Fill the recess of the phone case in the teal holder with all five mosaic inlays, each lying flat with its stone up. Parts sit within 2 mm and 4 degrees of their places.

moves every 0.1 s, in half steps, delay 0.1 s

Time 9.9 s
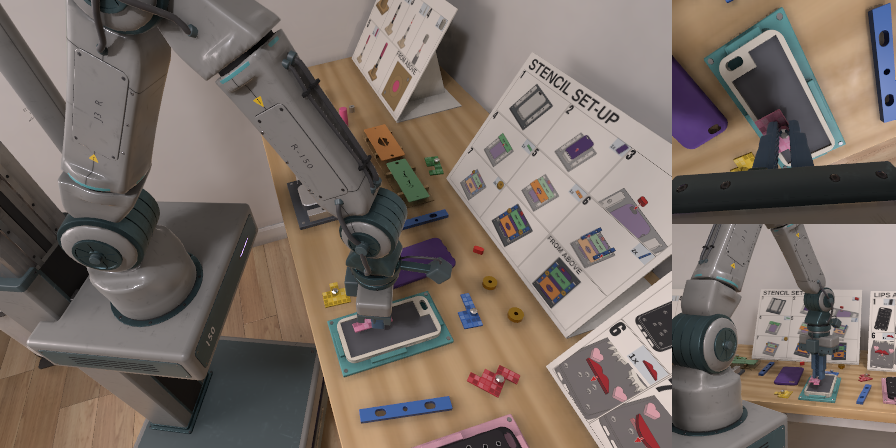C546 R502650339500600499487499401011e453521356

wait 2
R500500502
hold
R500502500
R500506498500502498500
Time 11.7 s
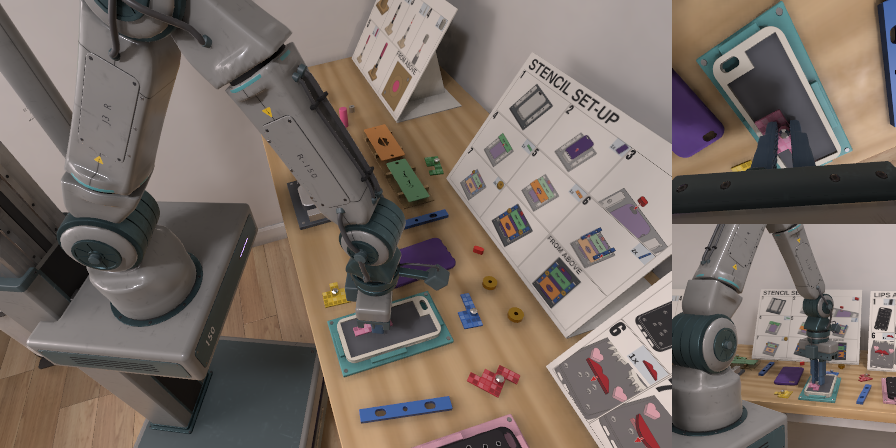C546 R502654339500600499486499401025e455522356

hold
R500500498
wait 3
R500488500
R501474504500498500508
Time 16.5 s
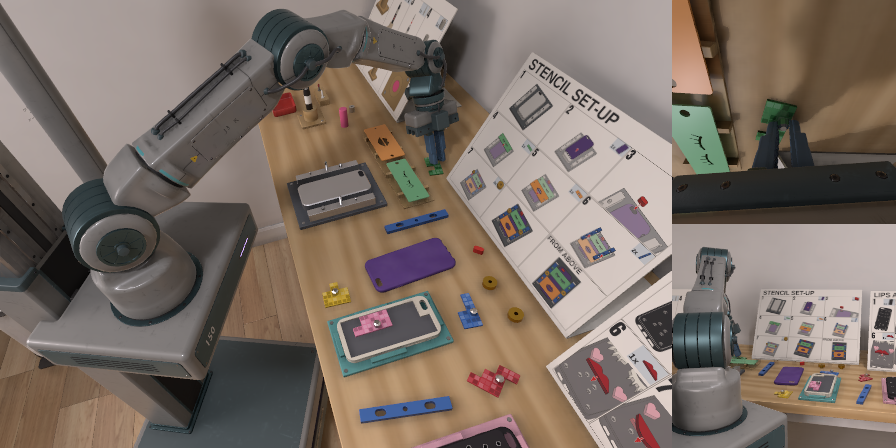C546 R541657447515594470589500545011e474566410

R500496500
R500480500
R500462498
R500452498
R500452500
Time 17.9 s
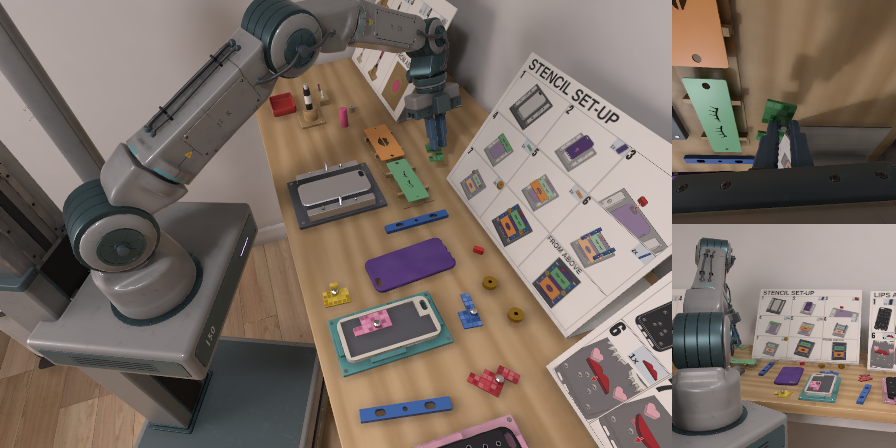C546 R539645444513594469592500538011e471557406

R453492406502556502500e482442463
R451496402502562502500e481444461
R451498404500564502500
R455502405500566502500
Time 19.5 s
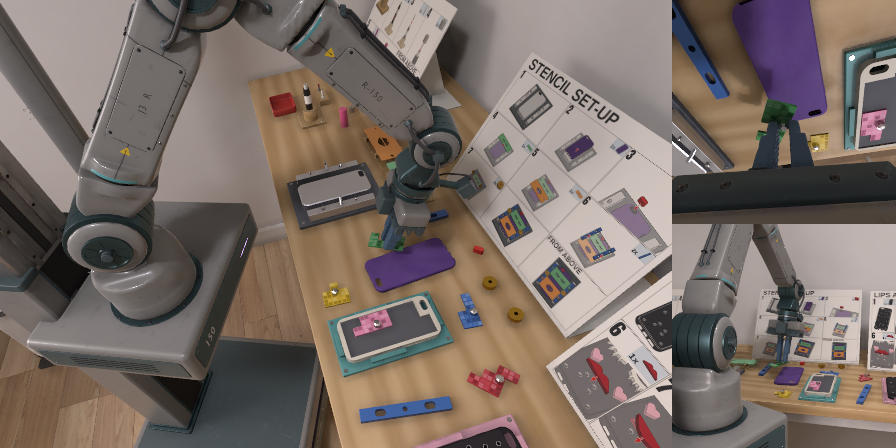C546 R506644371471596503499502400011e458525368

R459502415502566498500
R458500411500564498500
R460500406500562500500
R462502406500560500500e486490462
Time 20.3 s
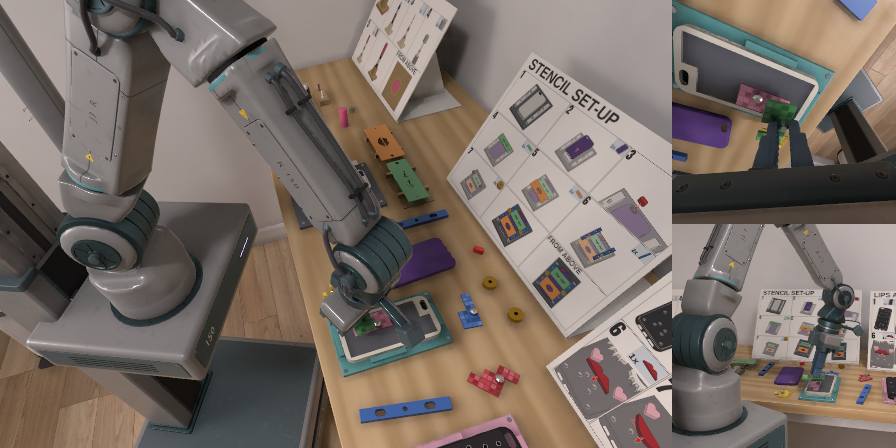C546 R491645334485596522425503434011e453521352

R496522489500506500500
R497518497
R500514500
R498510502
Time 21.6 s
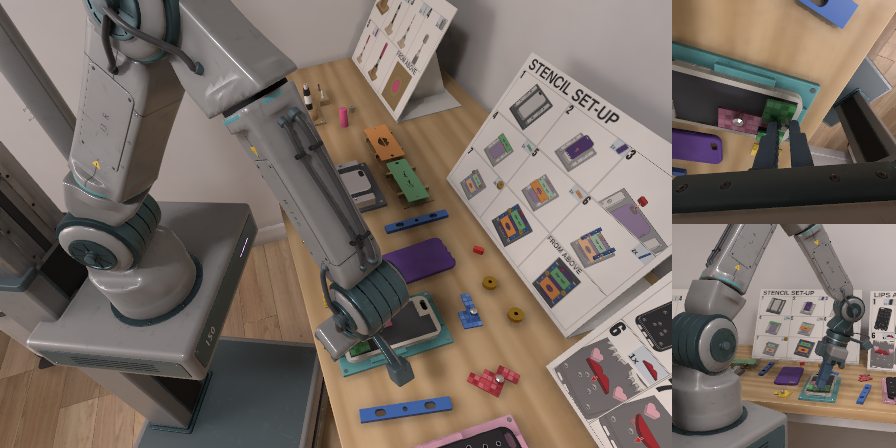C546 R490651332482594529422504438011e459525349

R498506500
R500504498
R499502496498500500500
R499502496496500501500
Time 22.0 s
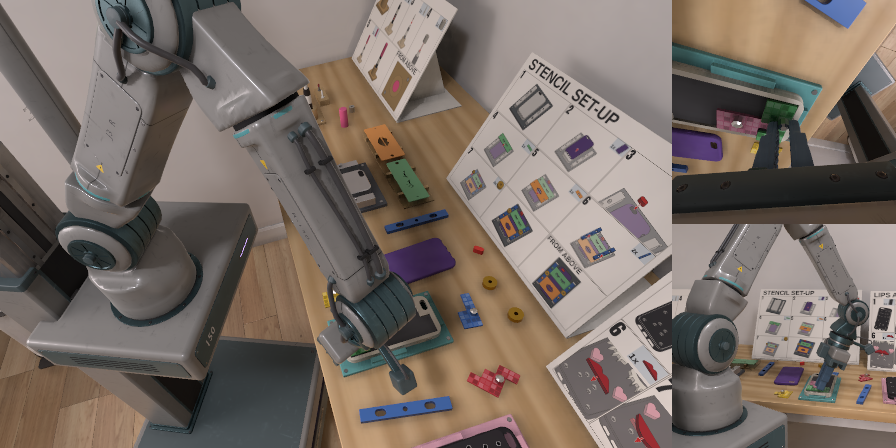C546 R490652332480593532422505438011e461527347

R500504500494500501500
R500504500492500502500
R500504500492500502500
hold
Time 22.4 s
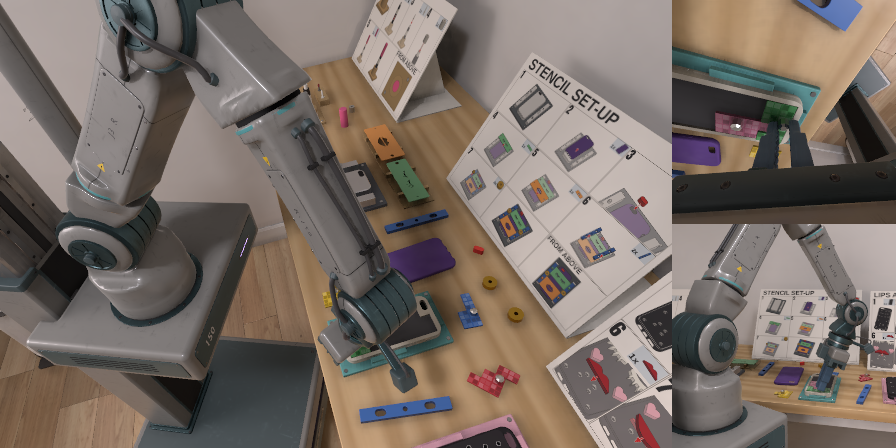C546 R490653332479594528422501438011e461527349

R500502498498500500500
hold
hold
R500502500500500500515
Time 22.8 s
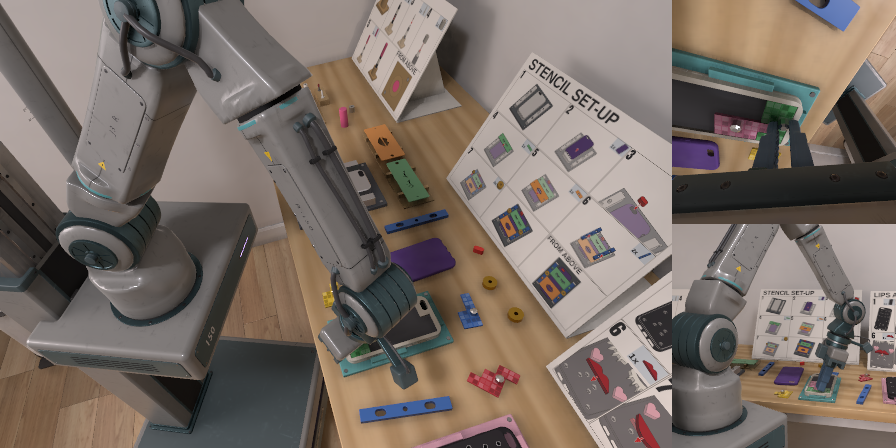C546 R490653332479594527422500437011e461527349

R500502500500500500507
hold
hold
hold
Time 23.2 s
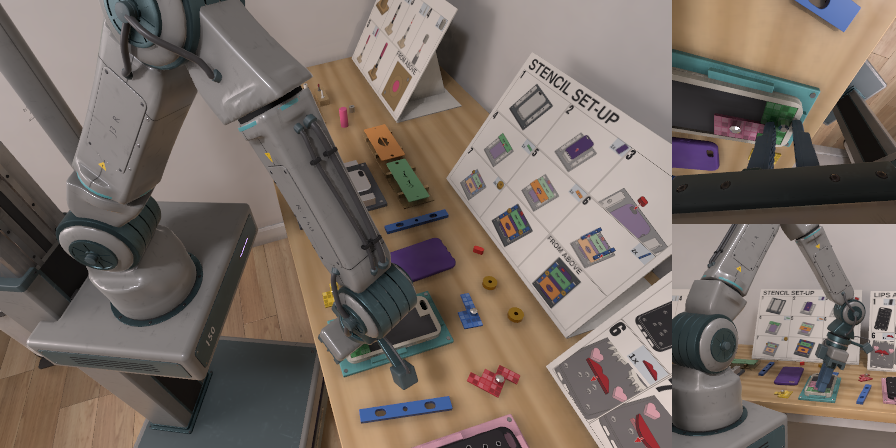C546 R490653332479594527422500437018e461527349

hold
R500486500
R497470505500494500508
R490460531497474497500
R482462559495452495500
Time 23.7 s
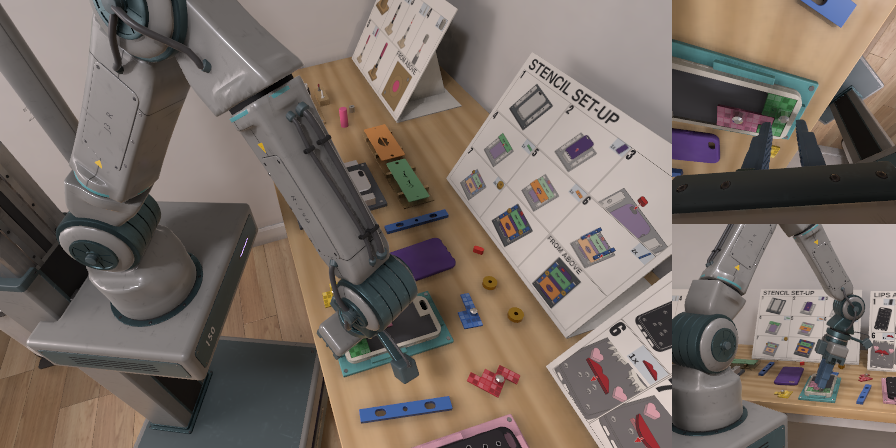C546 R489648334478594524427501431026e457523352

R478474580494436493500
R477490585494432491500
R479504582496436491500
R481512574496446493500
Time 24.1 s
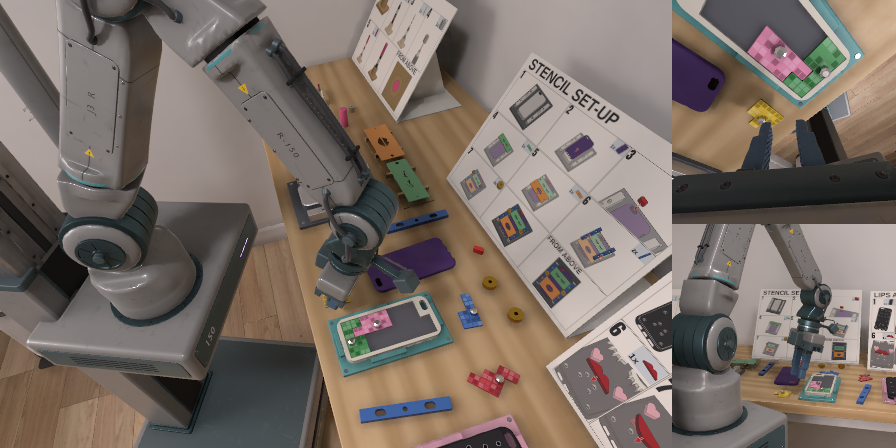C546 R484645352476597509467501406026e447517361

R487518546497466497500
R494520520500486498500
hold
R500504500
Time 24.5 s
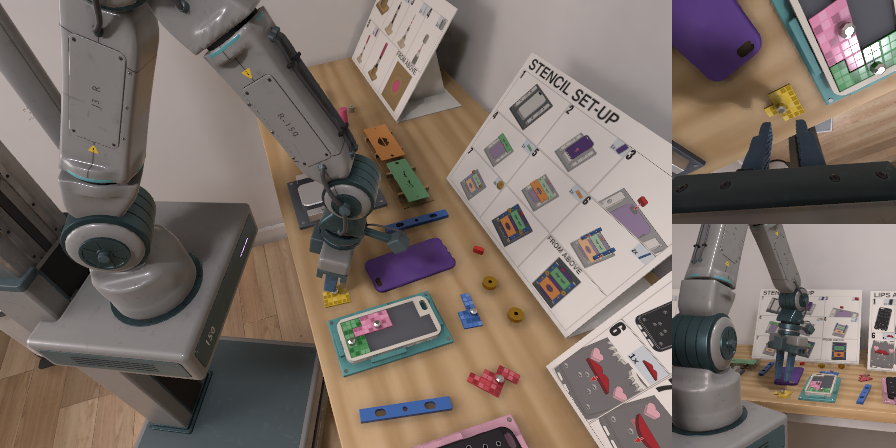C546 R482649359477597504482500402026e447518364

hold
hold
R498514500
R498530502
R499538504
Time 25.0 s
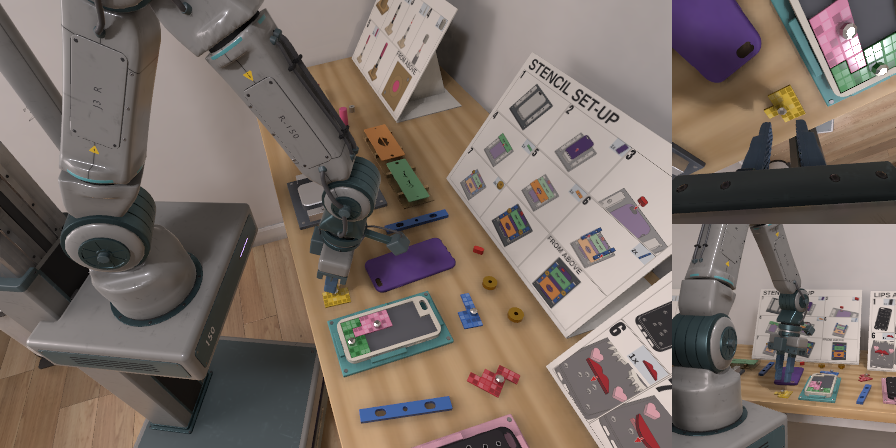C546 R482651359477597504482500402026e450519364

R498536502
R500526500500498500500
R500514500
R500506500
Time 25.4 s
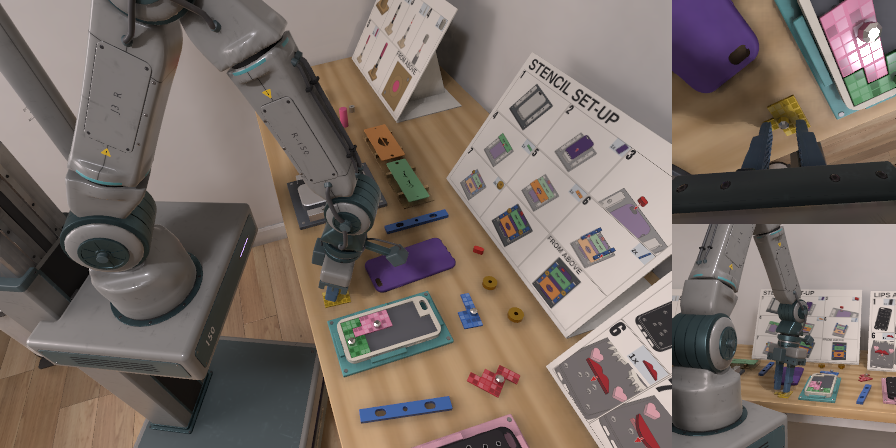C546 R482657359477597504483500402026e454522365

hold
hold
R500498500500500500474
hold
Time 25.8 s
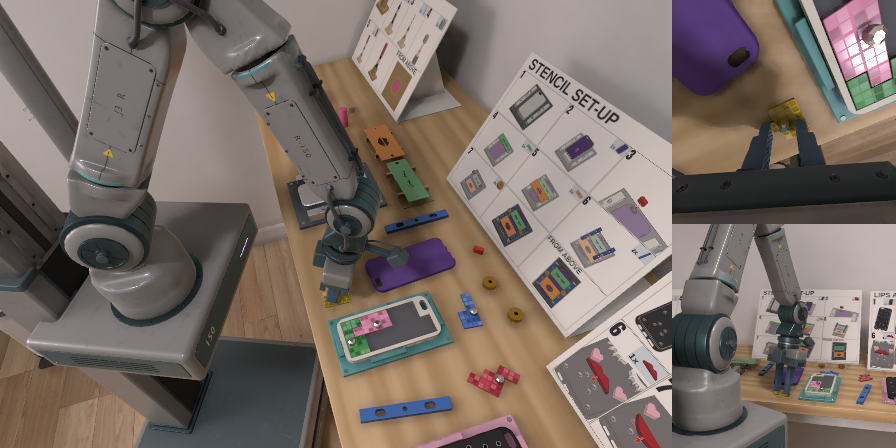C546 R482658359477597504483500401026e455522365

R500500500
hold
R500496500
R500480500
R500460500
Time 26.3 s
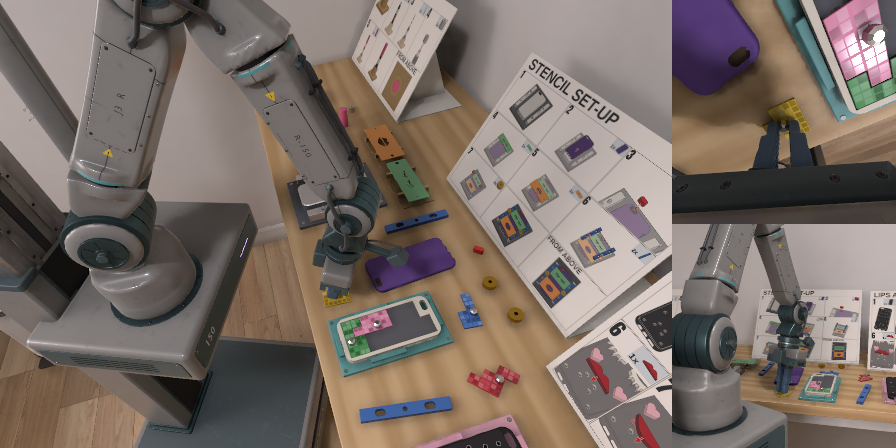C546 R482657359477597504483500401011e454521365

R500450500
R500454500
R500472502
R500490500
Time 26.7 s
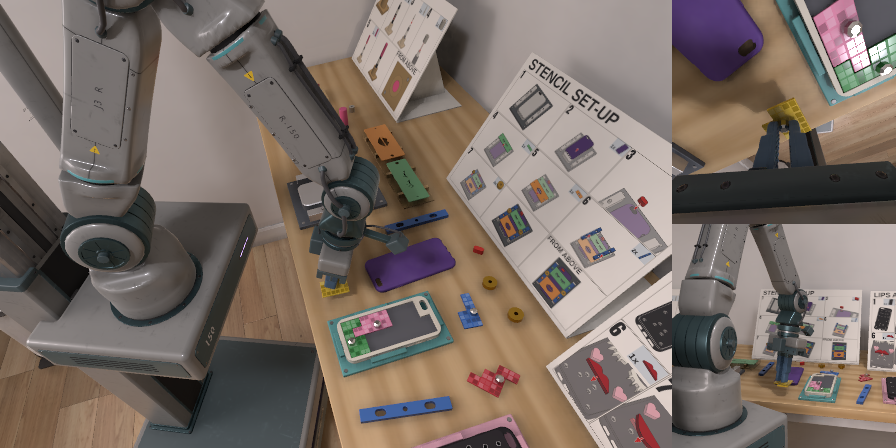C546 R482647360477597504483500401011e446517364

hold
hold
R511492494
R526486486502500500500
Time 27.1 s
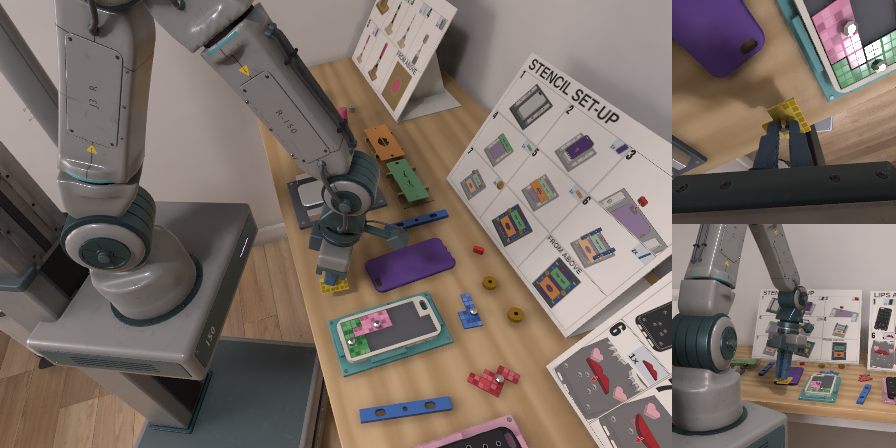C546 R482647359477597504483500401011e446517364

R555486470504496499500
R584490453503494497500e545524490
R604496443503494497500
R608498442503492497500
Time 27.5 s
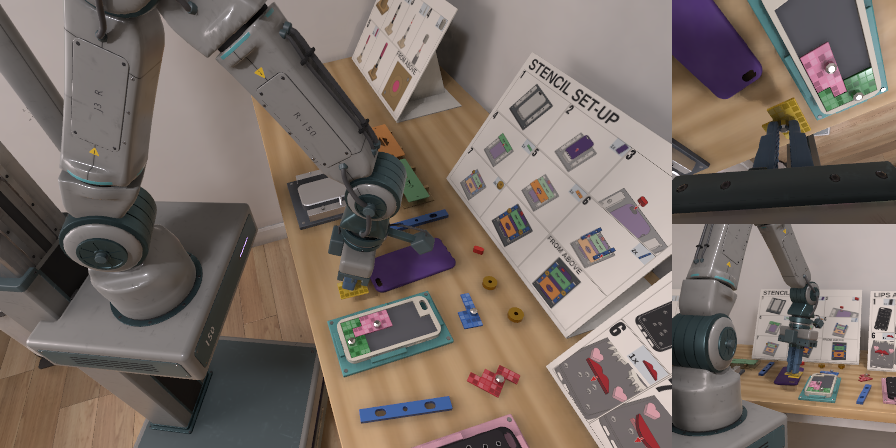C546 R496644352478597506486503401011e454522361

R593504447503492497500
R572510456503494497500
R547518472
R527524484
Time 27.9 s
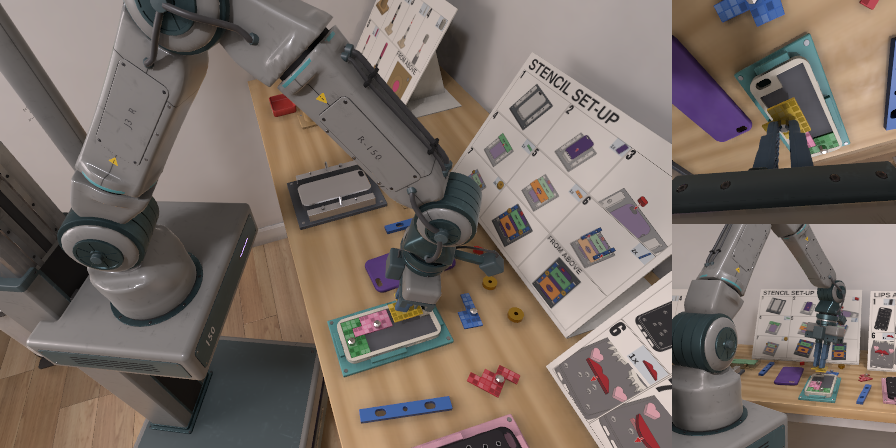C546 R513645342478597507490505401010e463528357

R511524494
R503520497
R500514498
R500510500
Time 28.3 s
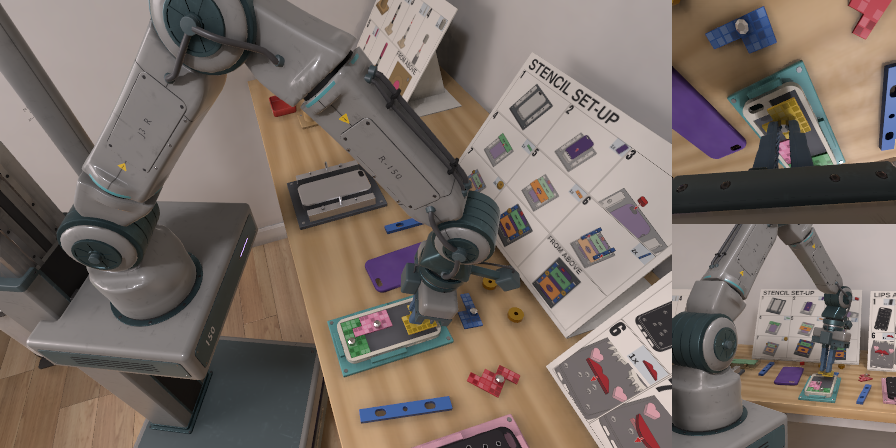C546 R517650340479597507490505401010e468532356

hold
hold
hold
R498502500502498500500
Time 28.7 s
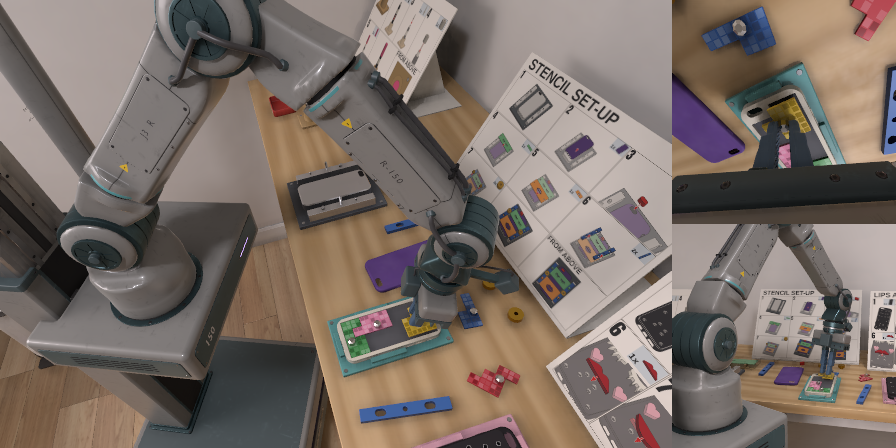C546 R517651340479597507490505401010e469533356

R498504500502498498500
R498504498
R500504500
R500504498
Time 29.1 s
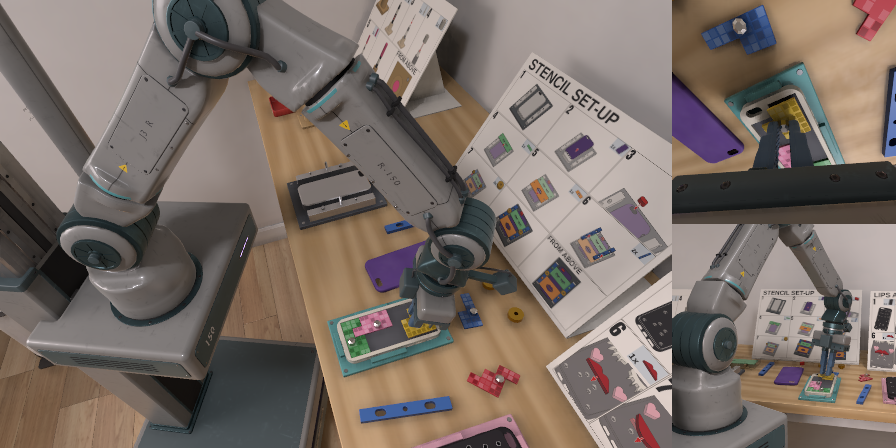C546 R517652340480598508491506401011e468533355

R501502496
R499502496498500502500
R500502498495500503500
R500504500493500504500
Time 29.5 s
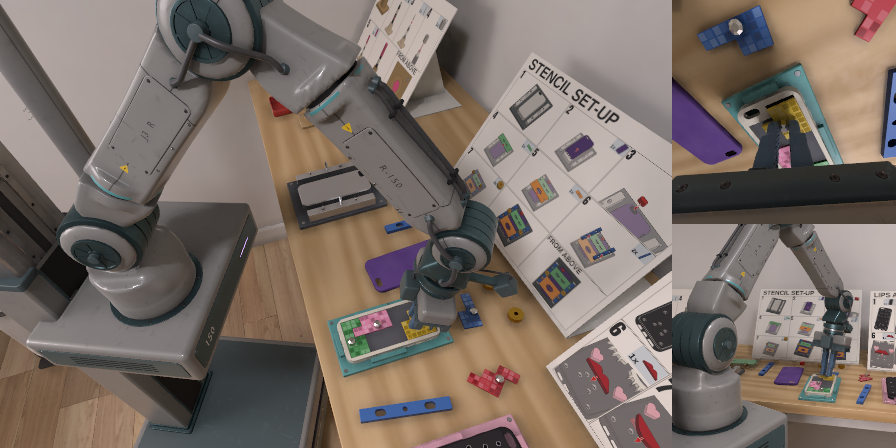C546 R517652340479597507491505401011e469533355

R502504500493500504500
R502504500
R504504499
hold
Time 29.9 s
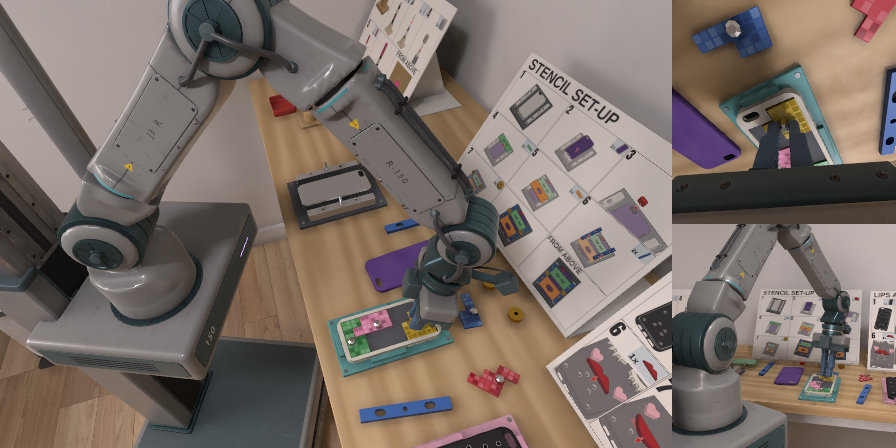C546 R517653340477597503491501400010e471535358

R502502500
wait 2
R502502500500498500515
R502502500500498500508
hold
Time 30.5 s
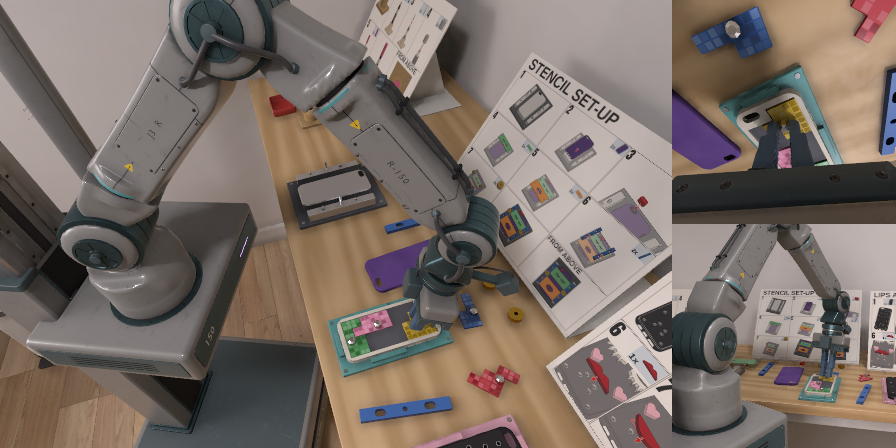C546 R517653340476597503491501400025e471535358

hold
hold
hold
R500488500
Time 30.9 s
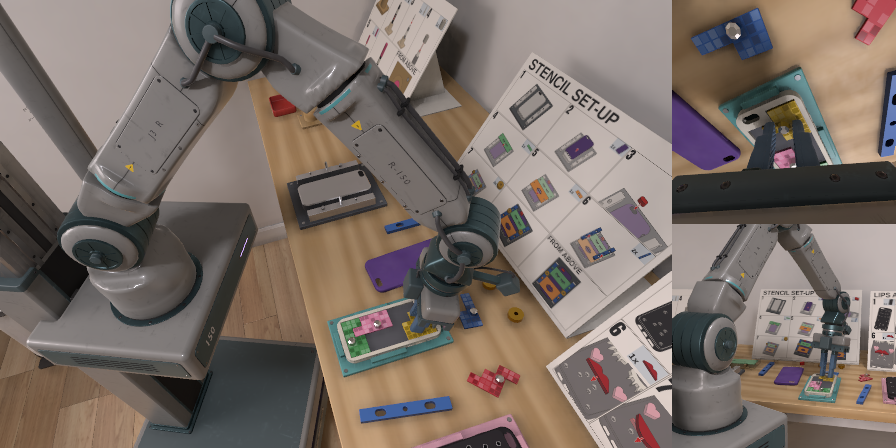C546 R517654340476597503492501400018e471535358

R506474499500496498508
R528460504500476490500
R553456509501456484500
R575468515502442479500
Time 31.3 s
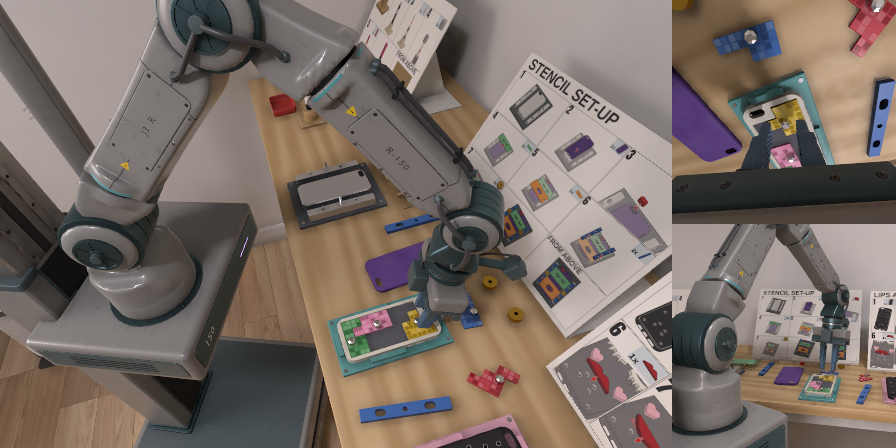C546 R521647340481598500504501400026e468532358

R585488517503438477500
R584506519506442478500
R573516517506452482500
R545520511506470489500
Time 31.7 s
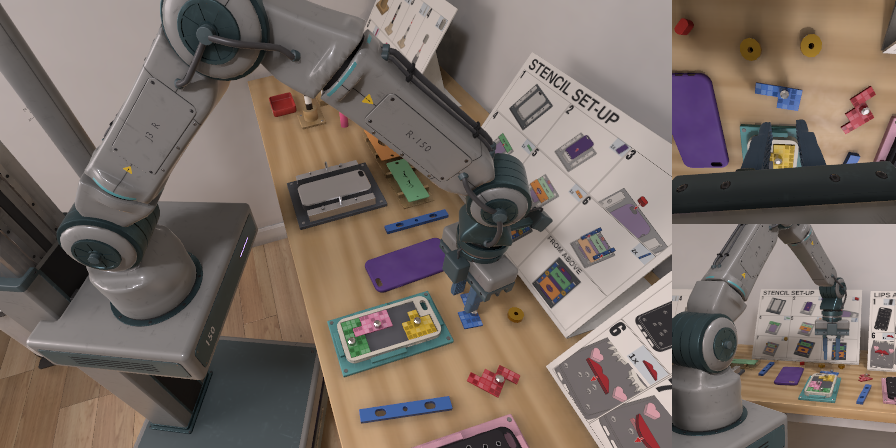C546 R540646345498600499549500413026e471535355

R517520503503486493500
R502512500
R500506500
hold
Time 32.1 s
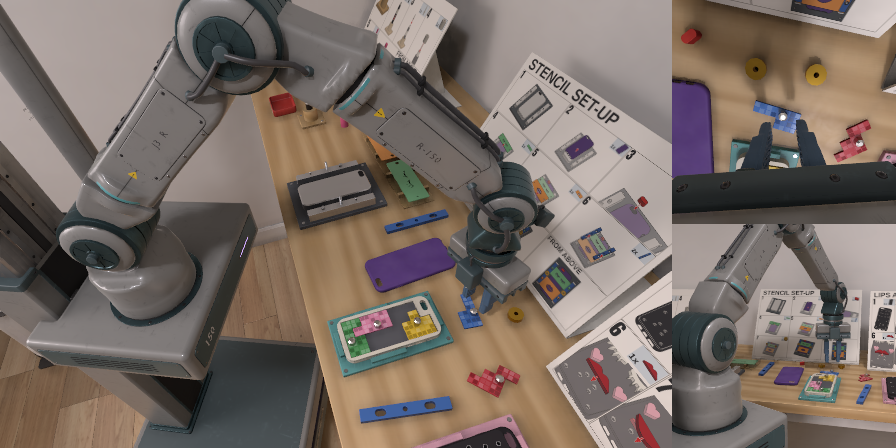C546 R542649346501600500554500416026e472536354

hold
R500514500
R498530500
R498538500500502500500
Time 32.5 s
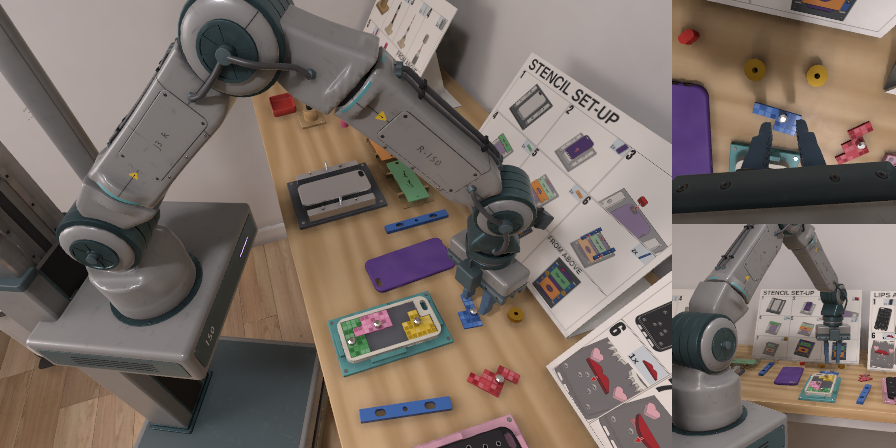C546 R542652346501600500554500416026e474538354

R498536500
R500528502
R500516502
hold
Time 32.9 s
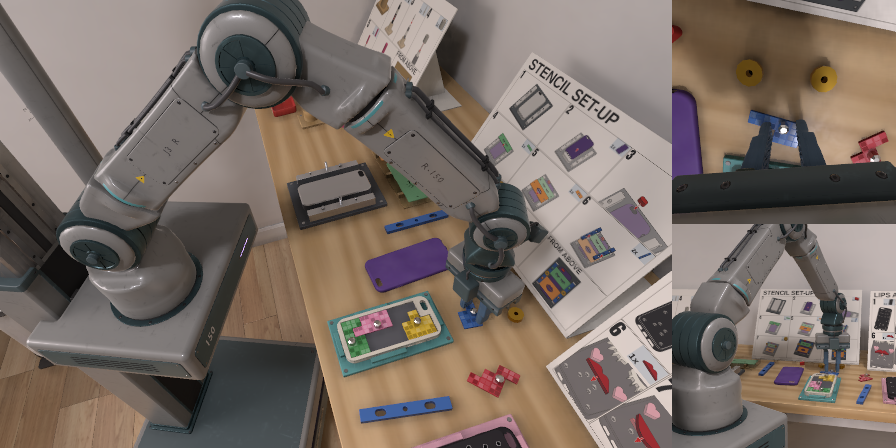C546 R542658346501600500553500415026e476540354

R498502500
R500500500500500500474
R500500500
hold
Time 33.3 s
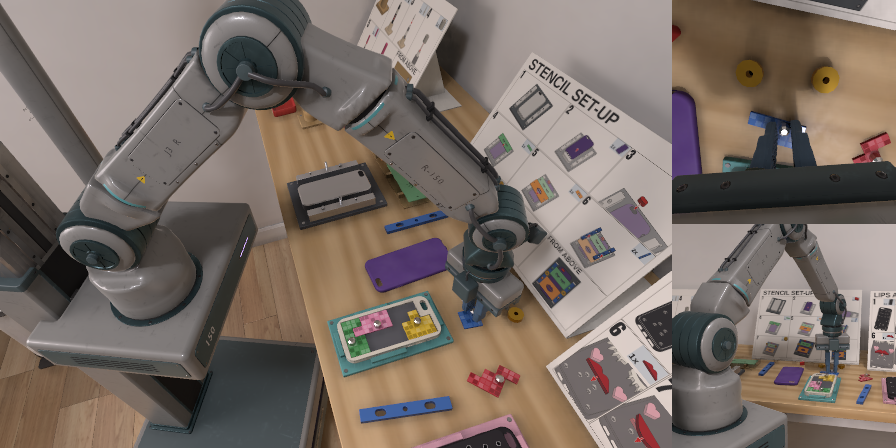C546 R542658346501600500553500415011e476541354

hold
R500496500
R500480500
R500460500
R500450500
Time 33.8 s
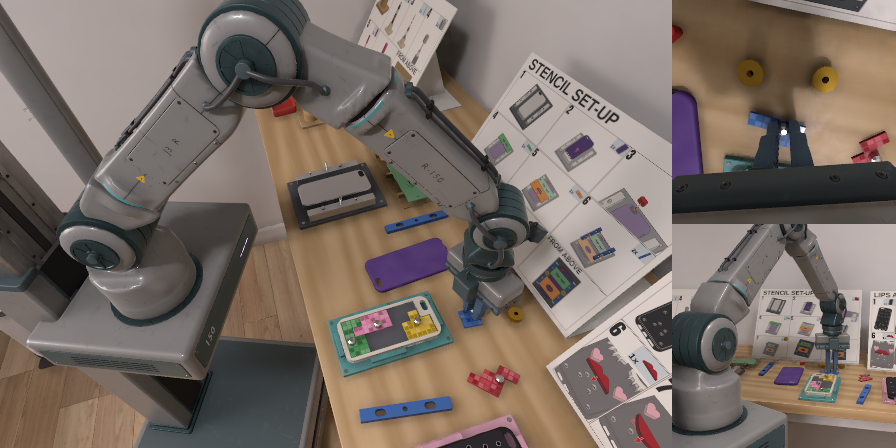C546 R542657346501600500553500415011e475540354

R500454500e482482510
R500472500
hold
hold
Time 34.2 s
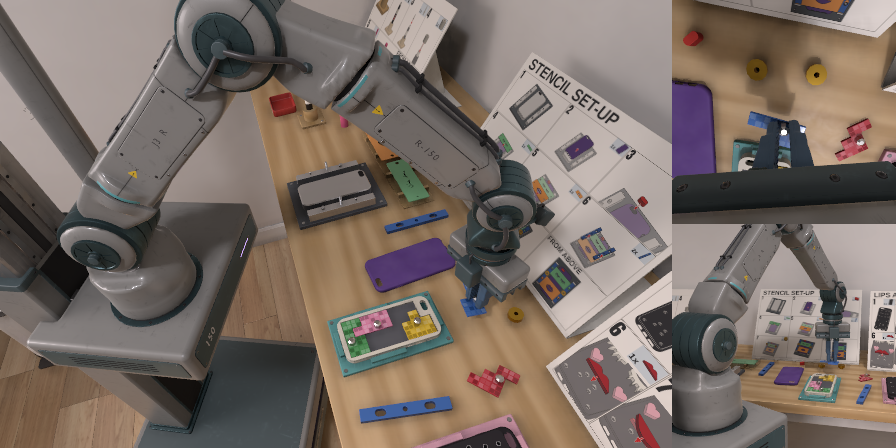C546 R542647346501600500553500415011e472536356

hold
R491492496500508502500
R478486490500522502500
R455486483500542502500
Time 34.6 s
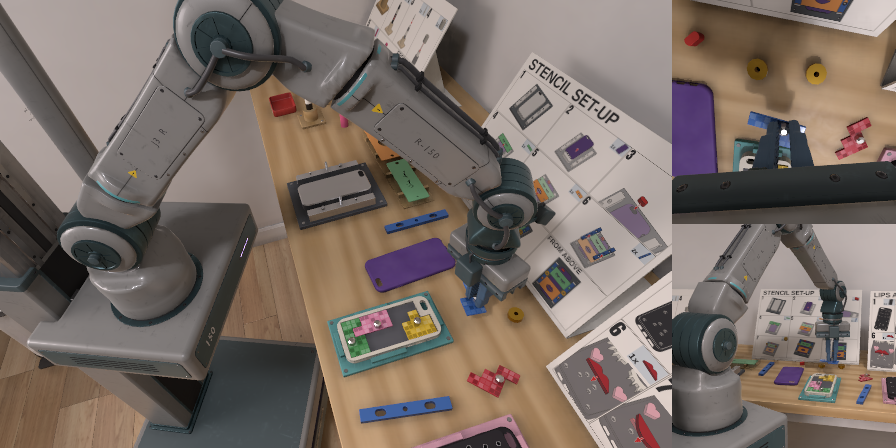C546 R541647345500600500549500413011e470534356

R436488477500560502500
R429492474503570503500
R431496476503574503500
R434498477503576503500
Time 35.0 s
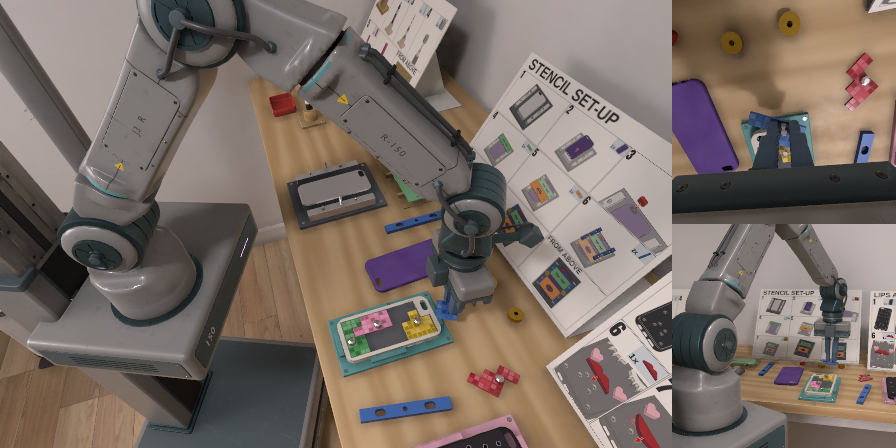C546 R530644341500600501513501401011e464529356

R436498479505576503500
R434500477504576501500
R434502477504574501500
R437506481502566502500
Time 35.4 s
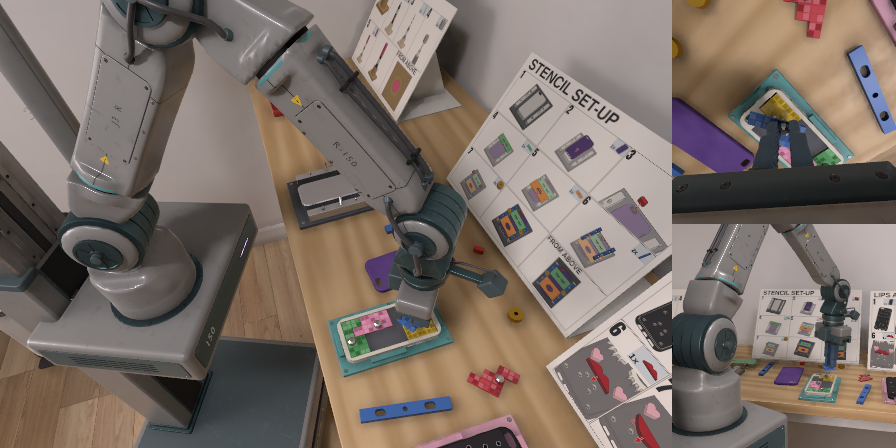C546 R514645335500600505451504413011e456523357

R445510481502556502500
R463518488502538502500
R480524492502522500500
R491524498500510500500
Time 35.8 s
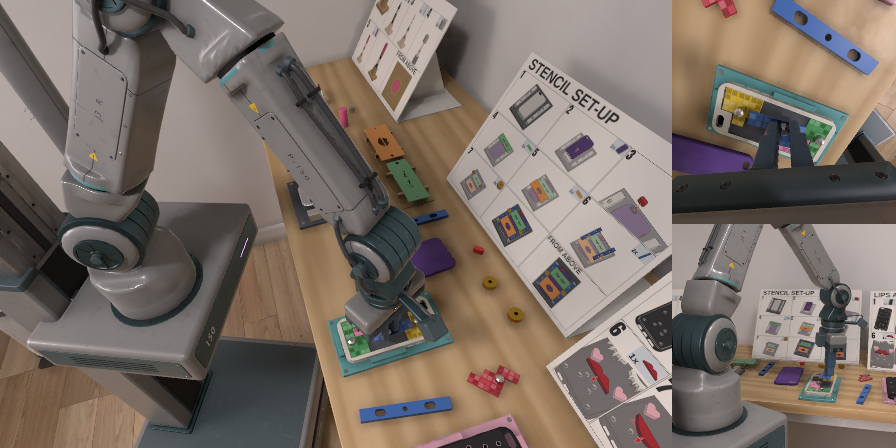C546 R504647331501600507425505434011e453521356

R498520500
R500514500
R502508500
R500504500
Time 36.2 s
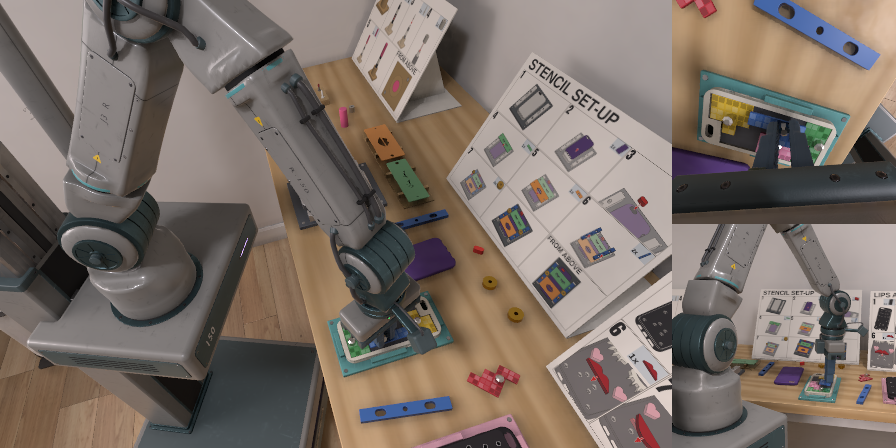C546 R503651331501600507422505438011e456523355

hold
hold
hold
R502500500500500498500
R502502500
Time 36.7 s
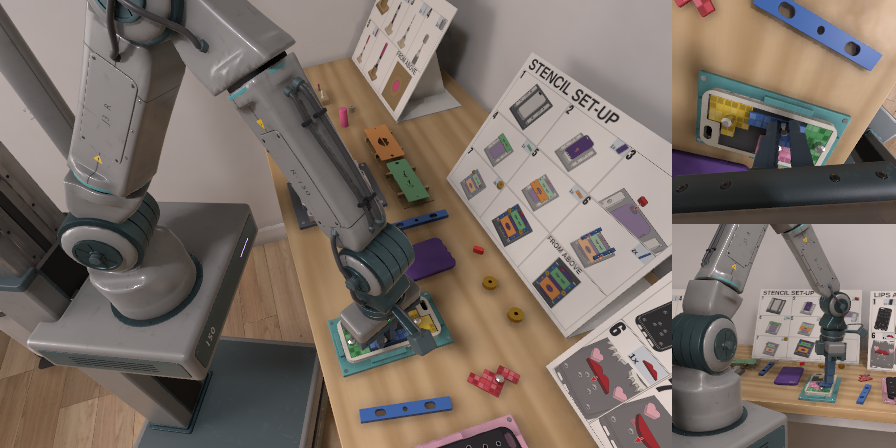C546 R503652331502600507422505438011e456523355

R502504500
R500506500
R499504496
R496502493
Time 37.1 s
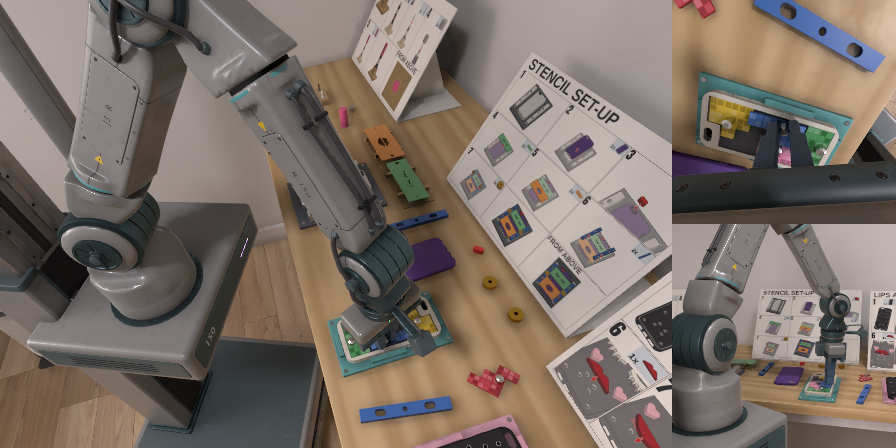C546 R504653331502600506422506438011e457523355

R497500495496500501500
R497502497492500502500
R500504498488500503500
R499506496488500503500
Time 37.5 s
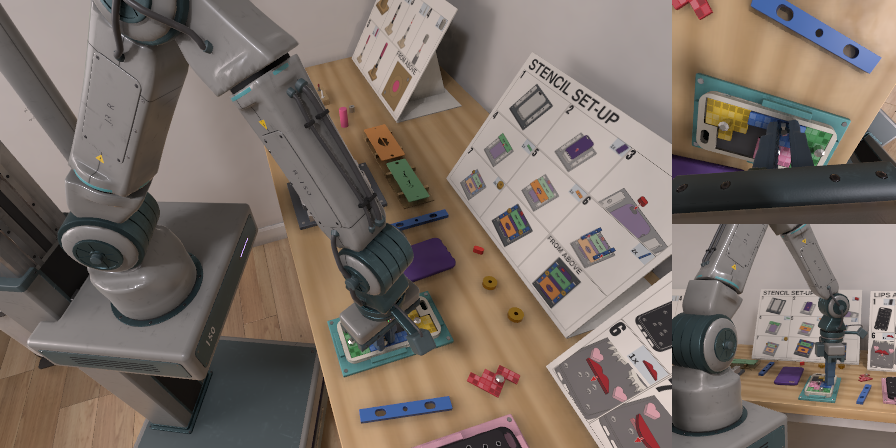C546 R503653330502600503422503438011e457524356

hold
hold
hold
R500504498
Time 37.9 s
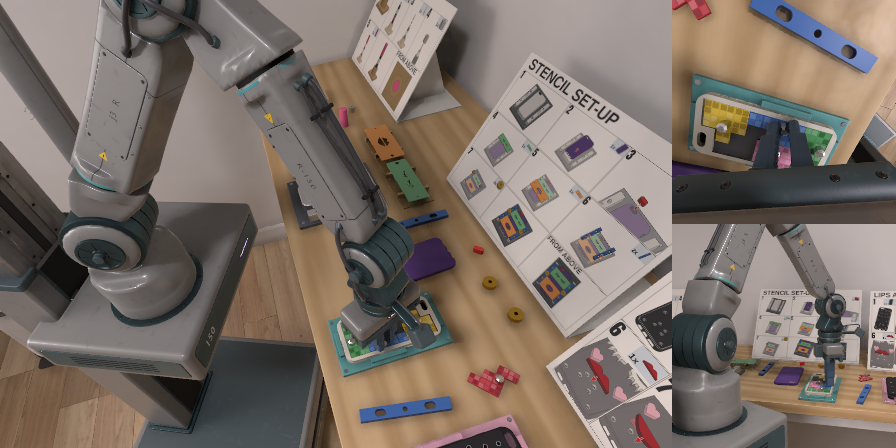C546 R503653330501600499422500437011e458524359

R500506498498500500500
hold
hold
R499504496498500500514
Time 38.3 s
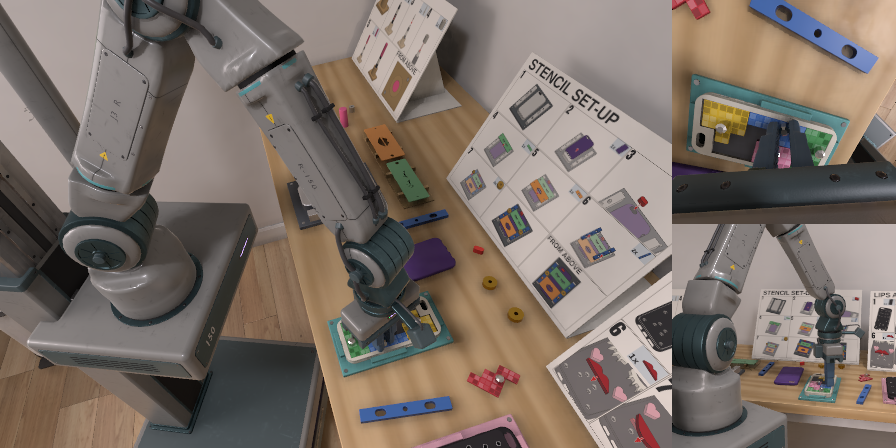C546 R503654330501600499422500437011e458524359

R499504496498500500507
hold
hold
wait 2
R500488500
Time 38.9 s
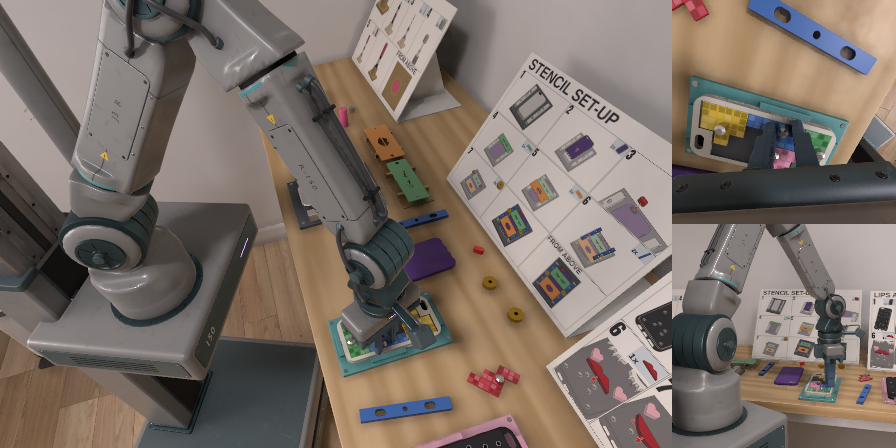C546 R503654330500600498422499437018e458524359

R505474497500498500508
R536460488500482500500
R570456475500466500500
R593470468500454500500
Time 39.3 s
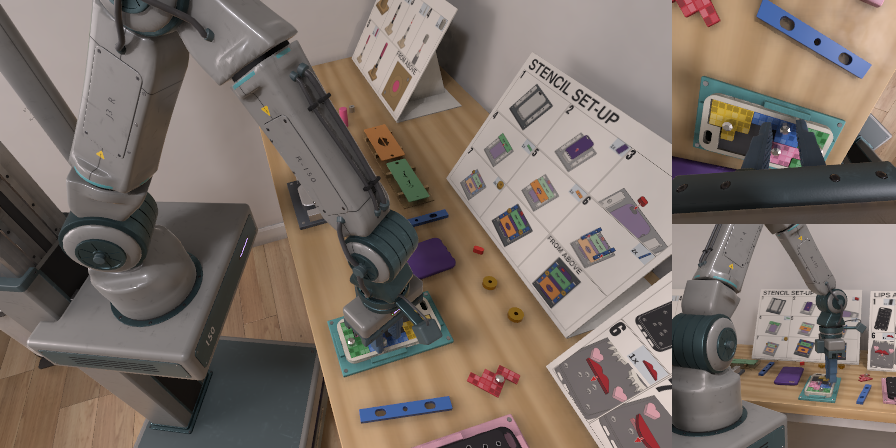C546 R508648328501600498428499431026e457524358

R601486464502448500500e552538475
R609494462502444502500
R611498462500446500500
R601506464500454500500
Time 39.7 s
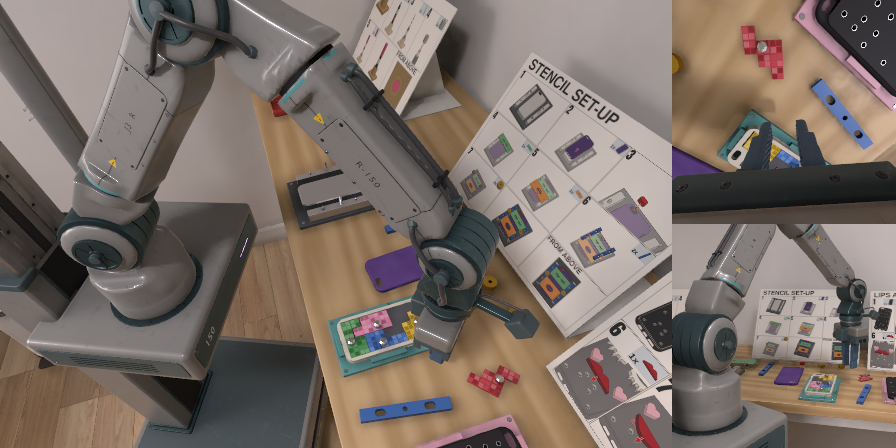C546 R531644321500600500460500408026e469534352

R586514471500464500500
R554520484500478498500
R523520493500490498500
R504510499
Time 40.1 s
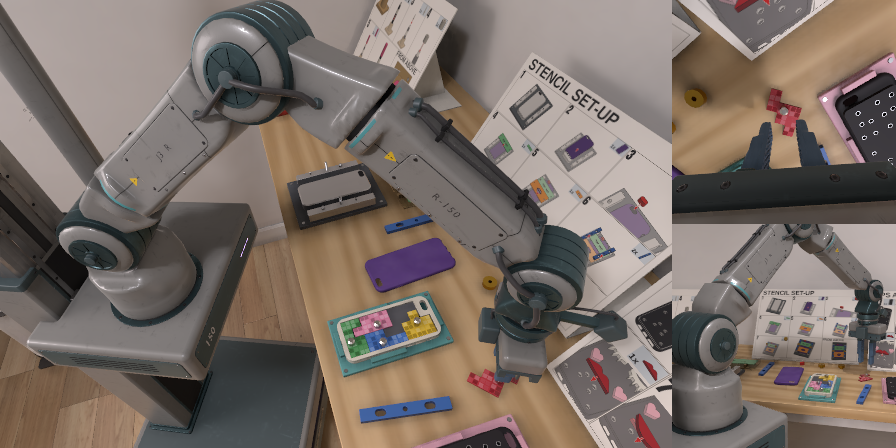C546 R545647316500600500481500402026e477542348

R500504500
hold
hold
R500516500
